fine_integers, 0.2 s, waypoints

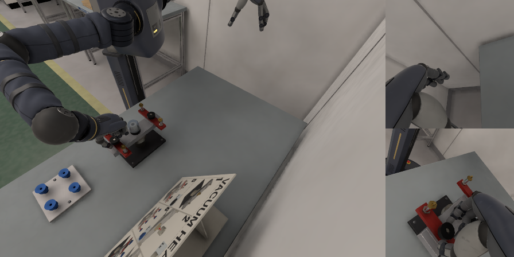R 183 -574 118, 0 0 -100, 11 99 0, 18, tips 15 24 124, 15 70 125, 6 45 69, -10 42 62, -21 40 56. L 523 -84 313, 0 0 -100, -100 0 0, 96, tips 15 12 123, 21 -106 124, 4 -106 125, -13 -107 122, -28 -104 102. Base. Camera 487 -830 587, -12 61 -78, 97 23 3
18291,-57367,11834,1702,31365,-1,1836,1498,2399,12358,1540,6966,12489,626,4505,6900,-1005,4208,6223,-2119,4043,5592,52310,-8375,31301,22223,-22204,-10,9600,1506,1198,12309,2111,-10566,12424,396,-10620,12530,-1256,-10690,12154,-2815,-10437,10222,0,0,0

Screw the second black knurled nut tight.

18310,-57341,11861,1709,31362,-6,1574,98,2699,12358,2840,6666,12489,620,4502,6908,-1009,4201,6233,-2081,4050,5596,52310,-8374,31299,22224,-22202,-6,9600,1504,1197,12309,2112,-10566,12424,395,-10620,12530,-1257,-10690,12154,-2816,-10437,10222,4,1,-1
